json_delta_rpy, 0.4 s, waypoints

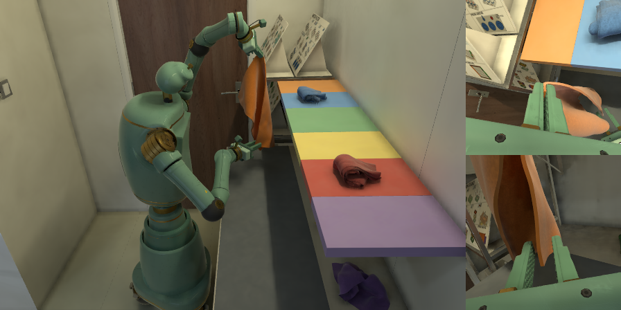R 469 74 1010, 75 66 0, 66 -75 0, 23. L 487 124 1424, 50 51 -70, 3 -82 -58, 3. Base. Camera 396 -1387 1767, -3 87 -49, 100 1 -3

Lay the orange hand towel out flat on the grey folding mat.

{"right": {"position": {"x": -0.2, "y": -0.4, "z": -0.7}, "rotation": {"roll": -0.1, "pitch": 0.0, "yaw": 0.0}, "grip": 0.10}, "left": {"position": {"x": -0.1, "y": -0.1, "z": 0.1}, "rotation": {"roll": 0.0, "pitch": 0.0, "yaw": 0.1}, "grip": 0.03}}
